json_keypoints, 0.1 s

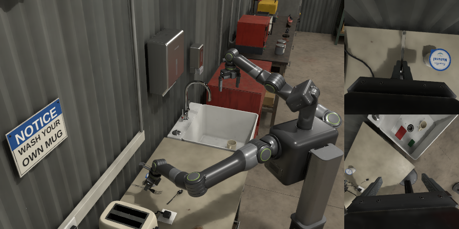R 597 87 493, 0 0 -100, 0 -100 0, 110. L 399 714 85, 30 29 -91, 69 -72 0, 6. Camera -888 1104 1386, 78 -34 -52, -40 -92 -1
{"right": {"points": [597.0, 87.7, 612.5, 596.6, 152.3, 492.3, 596.6, 22.3, 492.7]}, "left": {"points": [363.3, 679.4, 193.7, 408.6, 704.6, 84.7, 390.3, 723.6, 84.6]}}

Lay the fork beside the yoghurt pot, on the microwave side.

{"right": {"points": [597.3, 87.8, 612.5, 596.8, 152.3, 492.3, 596.6, 22.3, 492.8]}, "left": {"points": [350.4, 705.9, 178.5, 394.8, 733.4, 69.8, 377.9, 750.3, 69.8]}}
